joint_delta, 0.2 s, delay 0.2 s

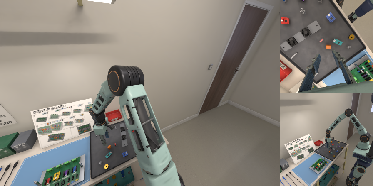R joints -1 37 21 107 -20 39 -30, 488 137 97, 1 0 -100, -89 45 -1, 48. Torso joints 441. Base. Camera 1 96 742, 78 -38 -51, -44 -90 0

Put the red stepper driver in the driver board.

R603503478496521493447500 B500500500
